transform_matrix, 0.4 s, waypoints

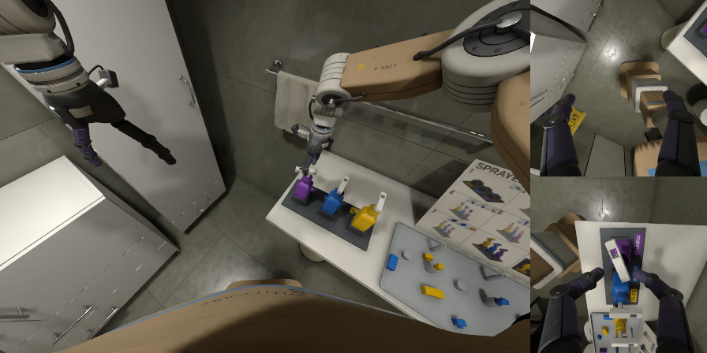R 479 -169 228, -1 0 -100, 79 -61 0, 42, tips 0 -30 146, 0 29 146. L 342 258 426, 0 0 -100, 0 -100 0, 126, tips 0 75 146, 0 -74 147. Base. Camera 91 -1 688, 61 -2 -79, -3 -100 0
right matrix: 0.612 0.791 -0.007 0.479 0.791 -0.612 -0.002 -0.169 -0.006 -0.004 -1.000 0.228; gripper: 0.042; thumb: 0.000 -0.030 0.146; index: 0.000 0.029 0.146
left matrix: 1.000 0.000 -0.002 0.342 0.000 -1.000 0.001 0.258 -0.002 -0.001 -1.000 0.426; gripper: 0.126; thumb: 0.000 0.075 0.146; index: 0.000 -0.074 0.147
base: 0.000 0.000 0.000

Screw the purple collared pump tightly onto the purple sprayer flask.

right matrix: 0.618 0.786 -0.007 0.479 0.786 -0.618 0.001 -0.171 -0.003 -0.006 -1.000 0.176; index: 0.000 0.028 0.146
left matrix: 1.000 0.000 -0.001 0.342 0.000 -1.000 0.001 0.258 -0.001 -0.001 -1.000 0.426
